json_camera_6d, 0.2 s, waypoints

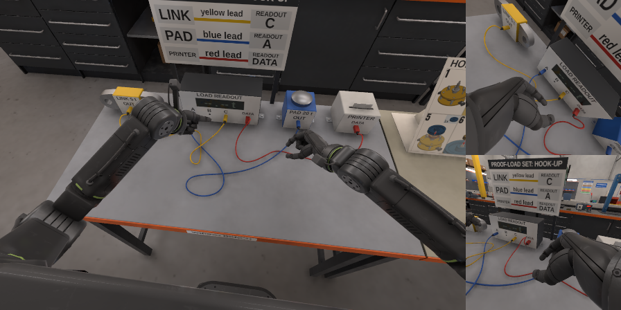R 155 -15 614, -60 26 76, 12 -91 41, 11, tips 12 22 105, 13 56 106, 6 36 62, -8 34 55, -18 33 50. L -83 -103 652, 79 -2 61, 61 10 -79, 11, tips 13 -22 105, 13 -56 105, 5 -37 62, -8 -33 56, -18 -33 50. Base. Head 7 56. Camera 1487, 0 -56 -83
{"right": {"position": [0.155, -0.015, 0.614], "rotation": [-0.793, -0.334, -0.510, 0.120, -0.906, 0.406], "gripper": 0.011, "thumb": [0.012, 0.022, 0.105], "index": [0.013, 0.056, 0.106], "middle": [0.006, 0.036, 0.062], "ring": [-0.008, 0.034, 0.055], "little": [-0.018, 0.033, 0.050]}, "left": {"position": [-0.083, -0.103, 0.652], "rotation": [0.045, -0.995, -0.090, 0.611, 0.099, -0.786], "gripper": 0.011, "thumb": [0.013, -0.022, 0.105], "index": [0.013, -0.056, 0.105], "middle": [0.005, -0.037, 0.062], "ring": [-0.008, -0.033, 0.056], "little": [-0.018, -0.033, 0.050]}, "base": [0.000, 0.000, 0.000], "head": [0.119, 0.970]}

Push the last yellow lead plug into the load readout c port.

{"right": {"position": [0.155, -0.015, 0.614], "rotation": [-0.793, -0.334, -0.510, 0.121, -0.906, 0.406], "gripper": 0.011, "thumb": [0.012, 0.022, 0.105], "index": [0.013, 0.056, 0.106], "middle": [0.005, 0.036, 0.062], "ring": [-0.008, 0.034, 0.055], "little": [-0.018, 0.033, 0.050]}, "left": {"position": [-0.083, -0.102, 0.650], "rotation": [0.051, -0.994, -0.094, 0.606, 0.106, -0.788], "gripper": 0.011, "thumb": [0.013, -0.022, 0.105], "index": [0.013, -0.056, 0.105], "middle": [0.005, -0.036, 0.062], "ring": [-0.008, -0.033, 0.056], "little": [-0.017, -0.032, 0.050]}, "base": [0.000, 0.000, 0.000], "head": [0.119, 0.970]}
